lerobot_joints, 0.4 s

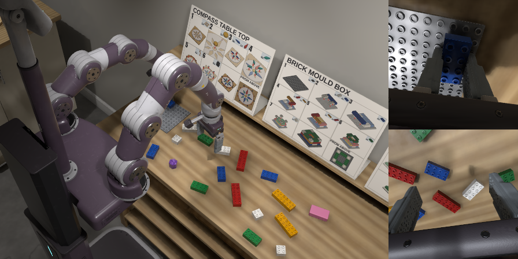R joints 4 26 6 115 0 33 6, 424 -213 193, 0 0 -100, 18 98 0, 94. L joints -3 62 19 57 0 41 -83, 571 164 31, 1 1 -100, 100 6 1, 31. Torso joints 805. Base. Camera -405 -883 1448, 49 44 -75, 69 -73 2
{"right_j1.pos": 3.9, "right_j2.pos": 26.3, "right_j3.pos": 6.2, "right_j4.pos": 114.5, "right_j5.pos": 0.2, "right_j6.pos": 32.6, "right_j7.pos": 6.3, "right_grip.pos": 100, "left_j1.pos": -3.0, "left_j2.pos": 61.6, "left_j3.pos": 19.3, "left_j4.pos": 57.3, "left_j5.pos": -0.5, "left_j6.pos": 41.4, "left_j7.pos": -83.4, "left_grip.pos": 32, "t1.pos": 805.0, "forward.pos": 0.0, "left.pos": 0.0, "turn_left.pos": 0.0}

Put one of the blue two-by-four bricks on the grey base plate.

{"right_j1.pos": 3.9, "right_j2.pos": 26.4, "right_j3.pos": 6.2, "right_j4.pos": 114.5, "right_j5.pos": 0.2, "right_j6.pos": 32.7, "right_j7.pos": 6.3, "right_grip.pos": 100, "left_j1.pos": -3.0, "left_j2.pos": 61.9, "left_j3.pos": 19.3, "left_j4.pos": 57.0, "left_j5.pos": -0.5, "left_j6.pos": 41.3, "left_j7.pos": -83.4, "left_grip.pos": 22, "t1.pos": 805.0, "forward.pos": 0.0, "left.pos": 0.0, "turn_left.pos": 0.0}
